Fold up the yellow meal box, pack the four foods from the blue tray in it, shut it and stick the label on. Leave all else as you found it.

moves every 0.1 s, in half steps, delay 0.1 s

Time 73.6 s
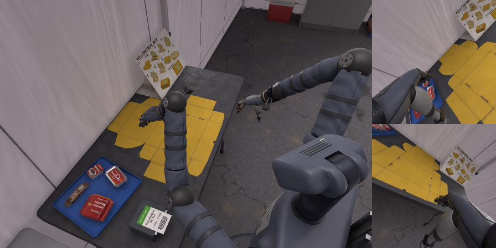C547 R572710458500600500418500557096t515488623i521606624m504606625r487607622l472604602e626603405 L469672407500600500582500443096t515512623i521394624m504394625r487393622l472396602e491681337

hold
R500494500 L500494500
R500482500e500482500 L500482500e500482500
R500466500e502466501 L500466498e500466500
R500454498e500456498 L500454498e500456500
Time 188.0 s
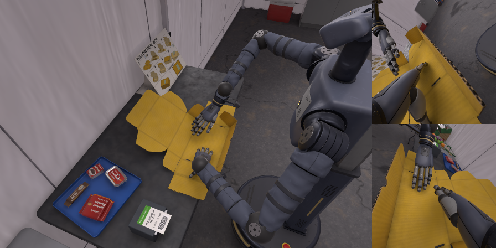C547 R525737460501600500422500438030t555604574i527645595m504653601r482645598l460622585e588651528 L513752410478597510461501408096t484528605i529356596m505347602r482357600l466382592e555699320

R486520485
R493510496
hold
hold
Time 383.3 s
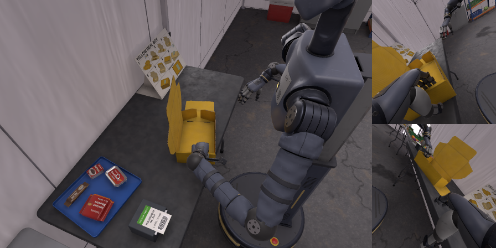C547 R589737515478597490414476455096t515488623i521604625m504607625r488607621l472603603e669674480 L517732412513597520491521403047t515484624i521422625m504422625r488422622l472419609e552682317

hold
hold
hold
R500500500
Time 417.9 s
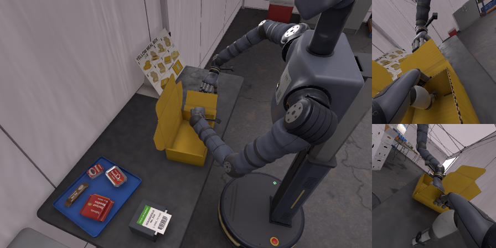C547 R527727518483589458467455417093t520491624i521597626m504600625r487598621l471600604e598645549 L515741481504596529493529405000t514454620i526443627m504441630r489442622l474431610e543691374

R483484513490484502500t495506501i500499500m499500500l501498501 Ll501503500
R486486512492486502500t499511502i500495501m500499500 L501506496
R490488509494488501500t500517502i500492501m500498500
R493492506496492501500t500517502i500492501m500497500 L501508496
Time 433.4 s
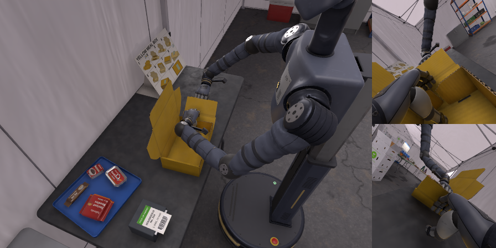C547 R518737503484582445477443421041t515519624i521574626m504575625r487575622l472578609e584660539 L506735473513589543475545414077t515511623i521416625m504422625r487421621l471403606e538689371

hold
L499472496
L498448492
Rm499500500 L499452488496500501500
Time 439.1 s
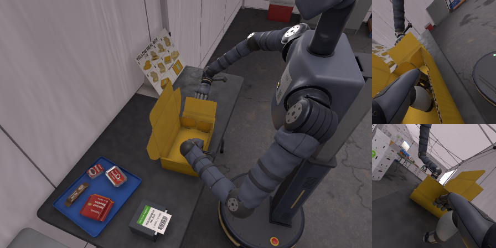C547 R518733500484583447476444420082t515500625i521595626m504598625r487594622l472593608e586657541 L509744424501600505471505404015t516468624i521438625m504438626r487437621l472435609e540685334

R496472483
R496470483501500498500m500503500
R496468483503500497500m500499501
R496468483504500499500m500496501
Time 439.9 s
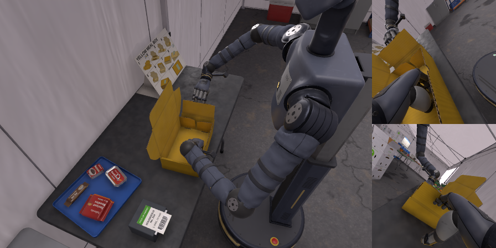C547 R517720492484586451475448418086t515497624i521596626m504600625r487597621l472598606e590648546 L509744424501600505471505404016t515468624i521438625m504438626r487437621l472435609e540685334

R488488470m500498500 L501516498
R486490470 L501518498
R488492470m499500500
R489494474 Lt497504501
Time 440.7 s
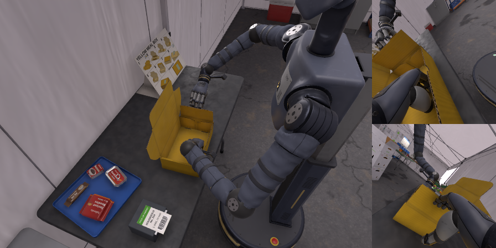C547 R513716481484586451475448418084t515497624i521595626m503597625r487597621l472598606e587648546 L509744424501600505471505404016t515468624i521438625m504438626r487437621l472435609e540685334

hold
R497500495 Lt497505502
R495500489i500502500
R494500485 L501518498503502503500
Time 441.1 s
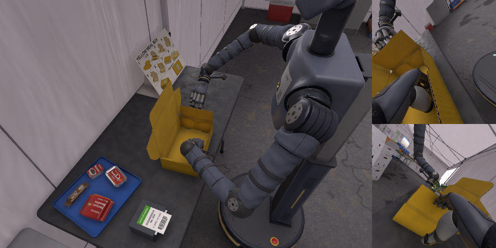C547 R513716481484586451475448418084t515497624i521596625m503597625r487597621l472598606e587648545 L509744424501600505471505404016t515469624i521438625m504438626r487437621l472435609e540685334

R494502483i500503500
R491502480 L501520496501500504500
R490504478 L501520496501500506500
R490506478 L501520496503500505500t497504500
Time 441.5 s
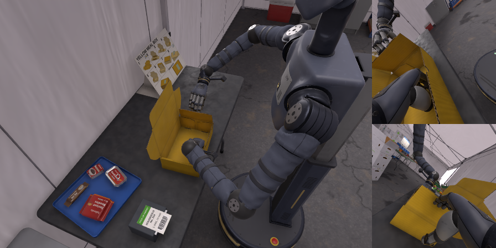C547 R512716477484586451475448418085t515497624i521596626m503597625r487597621l472598606e585648545 L510744424497600506471505405016t515469625i521438625m504438626r487437621l472435609e541685334

R490508478 L501520496503500505500
R490508476i499503499 L499520496503500505500
R490510476 L499520496503500503500
R491514480i500504499 L499520496503500503500t498503501
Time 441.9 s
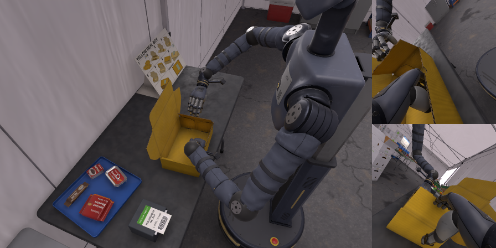C547 R510717472484585450475448418084t515497624i521596626m503597625r487597621l472598606e583650543 L510744424493599508471505405017t515470624i521438625m504438626r487437621l472435609e542685332

R490516484i500503499m501500500 L499520496501502506500
R490516486 L499520496501502506500
R493518487i500498500m500501500 L501520496503500503500
R495516489 L501520496503500503500
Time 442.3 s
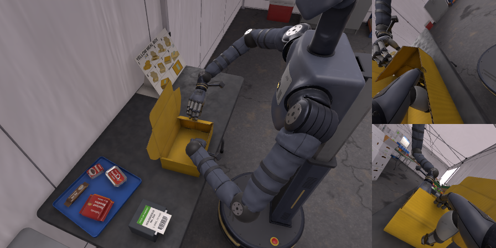C547 R509720468484585450475448418085t515497624i521599625m505595625r487597621l472598606e581652541 L510744424489599508470505405016t515469624i521438625m504438626r487437621l472435609e543685331

R496512493m500502501
Rm500502501 L500520498
hold
Rm500502500
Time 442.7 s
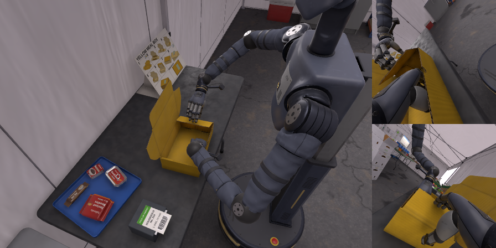C547 R509722467484585450475448418085t515497624i521597625m504596625r487597621l472598606e580654540 L510744424488599509470505405016t515469625i521438625m504438626r487437621l472435609e544686330

Lt498503500
Rt500504500i500494501m500497500r500495500l500497502
R495504495i500493501m500496500r500494500l500496502 L499520496502500501500
R494506493t500504500m500495500
R496510491t500503500m500495500
R495514489t500506500i500498500m500498500l500498501 L497518497502500501500
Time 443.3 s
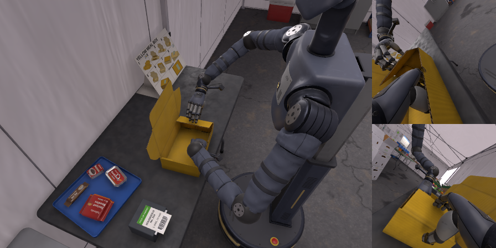C547 R509722466484585450475448418076t515501625i521591626m504594625r487591621l472594607e579654540 L510744424487599509470505405016t515469624i521438625m504438626r487437621l472435609e544686330

R498516490t501515500i500493500m500496500 Lt500499500i500502499m500501499
R500516494t501522499i500489500m500494500 L500518498500500502500t500494499i500504499m500502499
R503516495t500496500i501501500m500498501 L501518498501500504500t500494499
R503518495t500490499i501504499 L502518500t500493498i500503499
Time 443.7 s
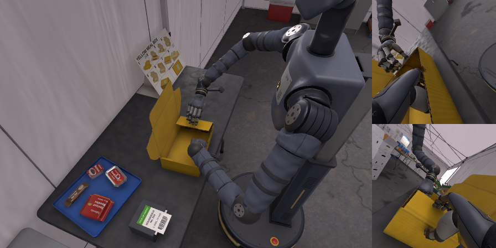C547 R509725465484586451475448418058t515514625i520585626m504588625r487591621l472592608e579656539 L510744424485598509471504405013t516468623i521440625m504439625r487437621l472435609e545686330

R502522491501498498500t500487499i501506499m500502500 L502518500504502501500t499501501i500497501m500498501
R500520494503498497500t500494500 L502518500504502501500
R501518496506500499500t500499500i500501500 L502516500502500501500t500503502
R501516498506500499500i500499501 Lt500503502i500497501
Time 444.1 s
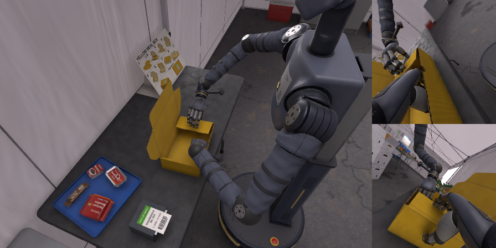C547 R510729463485586452475450417075t515501624i521591625m504591625r487591621l472592608e578657538 L510744424484598510470505405013t515467623i521440625m504438625r487437621l472435609e545686329

R501512498506500499500 L500518500500500502500t500504502
R500508498 L500518498i501498501
Lt500504501i501498500
R498504500 Lt500505501
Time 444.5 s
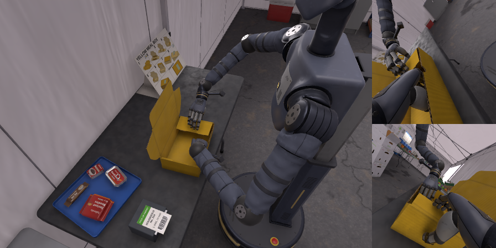C547 R510730463486588455475452416073t515503624i521591626m504591625r487591621l472592608e577657537 L510744424482598511470505405014t515467624i521438626m504437626r487437621l472435609e546686329

Ri500499499
Li500499500
R498502500502500500500t500505500i500502500r500495500l501496501 Lt500505501
R498504500504500499500t500513500r500487500l501488501 L500518498t500506501
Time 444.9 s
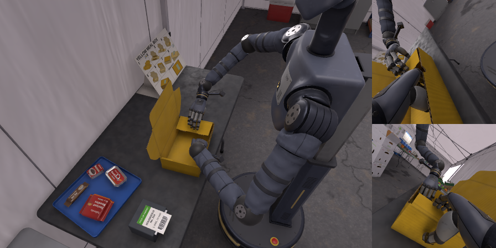C547 R510731463486588455474452416073t515503624i521590625m504591625r487591621l472592608e577657537 L510744424482598511470505405015t515467624i522437625m504437626r487437621l472435609e546686329

R500508500505500497500t500505500i500496500m500499500r500494500l500495501 Li499500500
R501512498509500496500t500505500i500492500m500497500
R503514497513500495500r500499500 Lt500506502
R505514497515500494500t501506500i500494500m500496500l500498500 Li500500501
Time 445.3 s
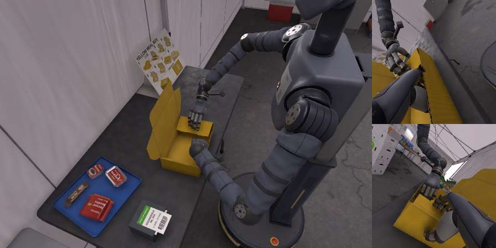C547 R511732463487591460473458413064t515510624i521588625m504590625r487584621l472586610e576656537 L510744424482598511470505405016t515468624i521437625m504437626r487437621l472435609e546686329

R506516499516498496500i500494500m500496500r501498500l500497500 Li500501500
R506516499516498496500t501505500i500494500m500496500l500496500 Lt500507502
R506516499515500494500t501505500i500494500m500496500l500497500
R506516500515500494500t500505500i500494500m500496500r500499500l500497500
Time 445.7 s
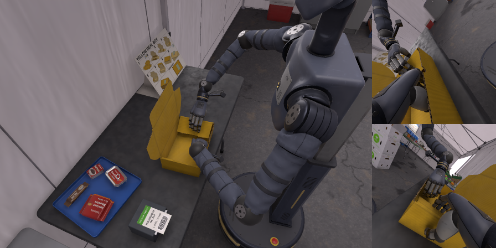C547 R512735463491595471472470409055t515514624i520584625m504585625r488583621l472582610e571651538 L510744424482598511470505405015t515468624i521438625m504437626r487437621l472435609e546686329

R506514500513500495500t500505500i501494500m500496500l500497500
R504510501512500497500t500505500i501494500m500496500
R502508501508498498500i501494500r500499500l500497500
R500506502t500504500i500494500m500496500l500497500 Lt500508501
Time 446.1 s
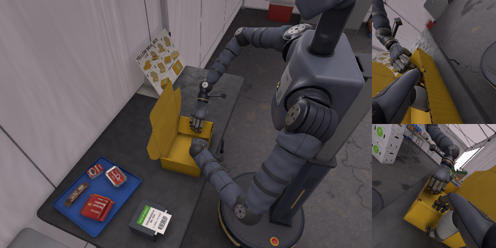C547 R513737463493597479471478407048t515518624i521580625m504582625r488582621l472579610e568648537 L510744424482598511470505405015t515468624i521438625m504437626r487437621l472435609e546686329

R499504502502500500500t501504499l500497500
Rt501505499i500494500m500497500r500499500l500497500
Rm500497500
Rt500503500
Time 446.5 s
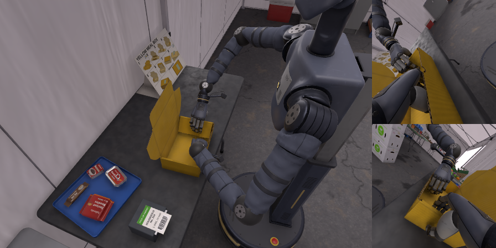C547 R514737464493598480472479406043t515521624i521578626m504579625r488581621l472575610e567647537 L510744424482598511470505405016t515468624i521438625m504437626r487437621l472435609e546686329

Rt500501500i500496500m500499500 Lt499508502
Rt500500501i500497500
R498502500500500498500t500503500
R498504500t501510498i500494499m500498499r500499500
R499506502499500496500t501512497i500492498m500497499r500498500
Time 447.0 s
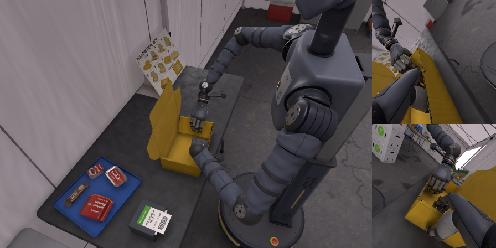C547 R514737464494598480471479407043t515520624i521577626m504578625r488581621l472575610e567647537 L510744424482598511470505405016t515468624i521438625m504437626r487437621l472435609e546686329

R499508504499500494500t501514497i500490498m500495499l500498500 Lt500508502
R499508504498500492500i500490499r500498500
R499508504498500492500t501512498i500491499m500496500r500498500l500498500
R499508502496500491500t502512498i500490499m501495500r500498500l501497500 Lt500508502
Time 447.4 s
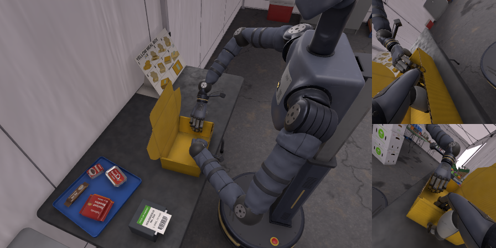C547 R514739465499598479470479407030t514528623i521572625m504573625r488578621l472573610e567648536 L510744424482598511470505405016t515469624i521438625m504437626r487437621l472435609e546686329

R499508502496500491500t502512497i500490498r500498500
R500510502498498490500t502513497i500490498m500495499r500498500l500496500
R500510500498498490500t502512497i500491498m500496499r500498500l500497500
R500510500498500490500i500491498r500498500l500497500
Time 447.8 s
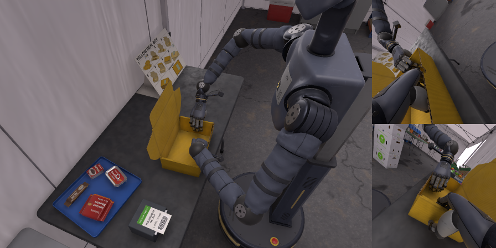C547 R514740466505597477469479407020t514533622i521567625m504569624r488576621l472569610e566649535 L510744424482598511470505405016t515469624i521438625m504437626r487437621l472435609e546686329

R502510501498500490500t502510498m500497500r500498500
R502512501498500492500r500498500
R502512501499500494500t502510498i499490498m500496500r500498500
R502514501499500494500m500496499r500498500l500498499
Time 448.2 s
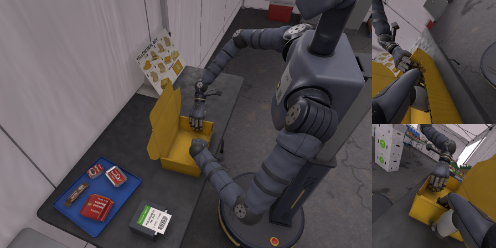C547 R515740466510596475468479408019t514534622i521567625m504569625r488574621l473569610e565649535 L510744424482598511470505405016t515469624i521438625m504437626r487437621l472435609e546686329

Rt502510497i499489497r500498500
hold
Rt503510497m500495499r500498500l499499500
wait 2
Rt503514496i500487496m500494498r500498500l500498500
Rt504521492i500484495m500492497r500497499 Lt500509502
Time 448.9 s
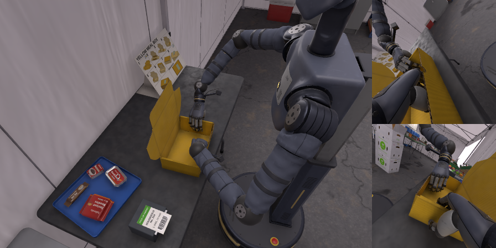C547 R515740466511596475468479408018t514534622i521567625m504568625r488570621l472569609e565650534 L510744424482598511470505405016t515469624i521438625m504437626r487437621l472435609e546686329

Rt504522492i499483495r500497499
Rr500497499l499498500
hold
Rl499497500
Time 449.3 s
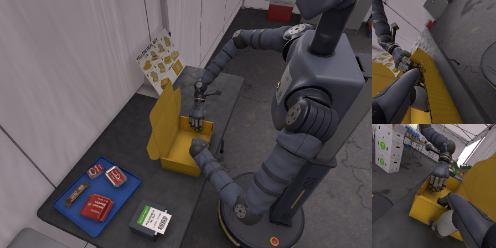C547 R515740466511596475468479408017t514535622i520566625m504567624r488569621l472568609e565650534 L510744424482598511470505405016t515469625i521438625m504437626r487437621l472435609e546686329

hold
Lt500508502
hold
hold
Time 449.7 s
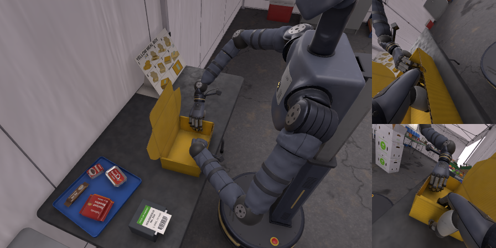C547 R515740466511596475468479408017t514535622i520566625m504567624r488569621l472568609e565650534 L510744424482598511470505405016t515468625i521438625m504437626r487437621l472435609e546686329

hold
hold
Lt500509501
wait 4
R502516501
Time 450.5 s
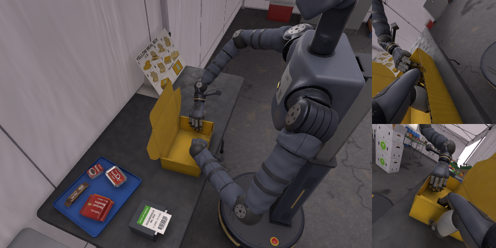C547 R515740466511596475468479408016t514535622i520566625m504567624r488568621l472568609e565650534 L510744424482598511470505405016t515469624i521438625m504437626r487437621l472435609e546686329

R502522501
R502526501t505520492i500483494m501492497l500497500
R502528501t504523491i500484495m501493499l501497500 Lt501508501
hold
R504528501
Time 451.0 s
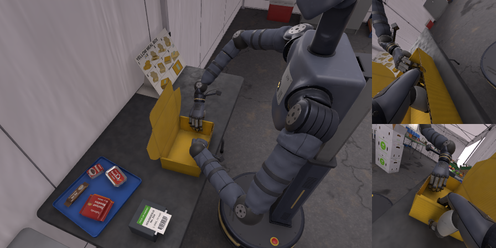C547 R515740467511596474468479408016t515535622i521566625m504567624r488568621l473568609e565650534 L510744424482598511470505405016t515469624i521438625m504437626r487437621l472435609e545686329

R504530501 Lt501507502
hold
hold
Lt501506502
hold
Lt502506502
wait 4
Lt502507501
hold
hold
R500516500500500498500
R504526501
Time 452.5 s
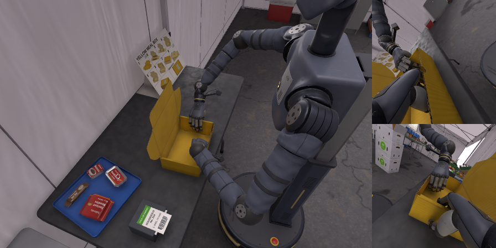C547 R514740467510596474468478408016t515535622i521566625m505567625r488568621l473568609e565650534 L510744424482598511470505405016t515469624i521438625m504437626r487437621l472435609e545686329

R504530501498502499500
R504526501496500499500
R504524501494500500500
R502520501494502500500
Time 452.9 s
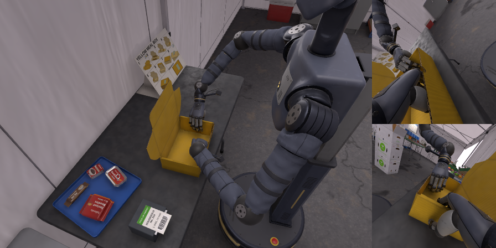C547 R515740467510595471469475408016t515536622i521566625m505567625r488568621l473568610e566652534 L510744424482598511470505405016t515469624i521438625m504437626r487437621l472435609e545686329

R504518501494502500500
R504516501492500500500
R502514501492500500500
R502514500492502500500 Lt502506502
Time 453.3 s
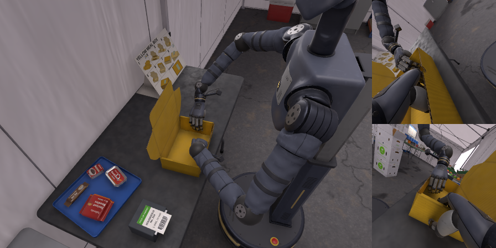C547 R515740467509594466470470409015t515536622i521566625m504567625r488568621l473568610e568654534 L510744424482598511470505405016t515469624i521438625m504437626r487437621l472435609e546686329

R502512500
R502512501494504500500
hold
hold
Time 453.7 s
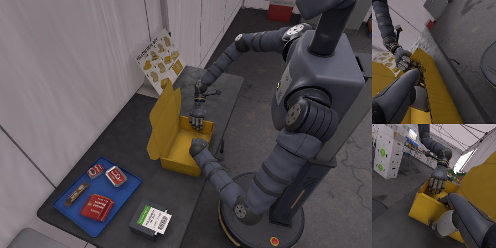C547 R515740467508593464470468410015t515536622i521565625m504566625r488567621l473568609e569655534 L510744424482598511470505405015t515468624i521438625m504437626r487437621l472435609e546686329

hold
Lt501507501
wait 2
R504510499
R504506499
R504504499
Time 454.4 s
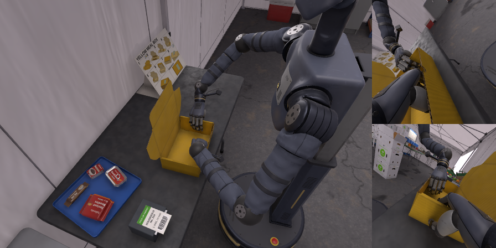C547 R515740467508593464470468410015t515536622i521565625m504566625r488567621l473568609e569655534 L510744424482598511470505405016t515469624i521438625m504437626r487437621l472435609e546686329

R502502501
R502498501
R500496500
R498494500
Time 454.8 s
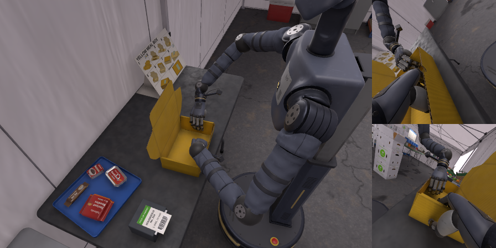C547 R516740467509593464470468410014t515536622i521564625m504565625r488567620l473567609e570655535 L510744424482598511470505405016t516468624i521438625m504437626r487437621l472435609e546686329

R496492501
Lt500506502
Rt503523489m500497498r500499500
Ri500488495
hold
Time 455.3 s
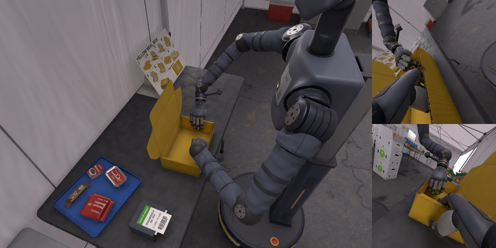C547 R515739467508593464470468410013t515536622i521563625m504564624r488566620l473567609e570654535 L510744424482598511470505405015t516468624i521438625m504437626r487437621l472435609e546686329

Rr500499500
Ri499488496
Rm500498499l499498500 Lt500507502
Rr500499500
Lt499507502
hold
Rt503520492i500490497l500498500
R498496499500502500500t502514495i500493498m500501500
R498498499502502501500t502510497i500495499m500502501r500500501 Lt499508501
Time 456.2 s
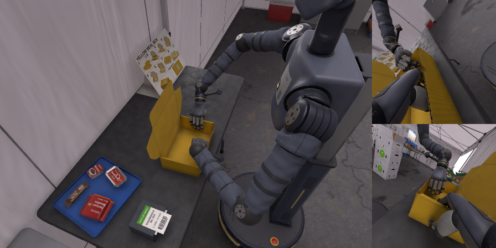C547 R515739467508593464470468410013t515535622i521563625m504564624r488565620l472566609e570654535 L510744424482598511470505405015t515468625i521438625m504437626r487437621l472435609e546686329

R498500500504502501500t502507498i500497499m500502501r500501501
R502504500508502500500t501506498i500498499m500501500
R501506498512502499500t501508498i500495499m500497500r499500500
R501508498512500499500i499495499l501499500
